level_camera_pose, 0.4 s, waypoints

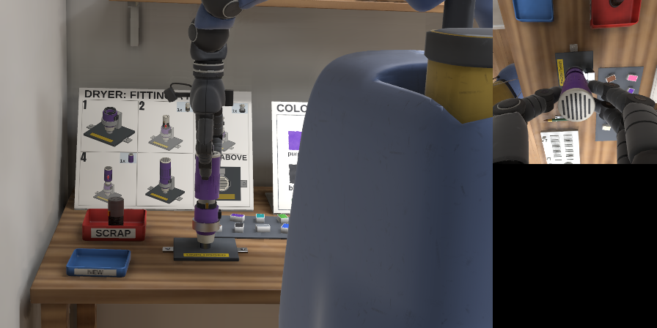R -63 402 1589, 1 100 0, 3 0 100, 38, tips 0 -31 176, 15 29 177, -15 31 177. Camera 584, 1 24 97, 100 -4 0
R484600647501600500503500600038t500500500i500500500m500500500

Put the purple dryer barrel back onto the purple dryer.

R484604647501600500503500600024t500520493i500484495m500483495
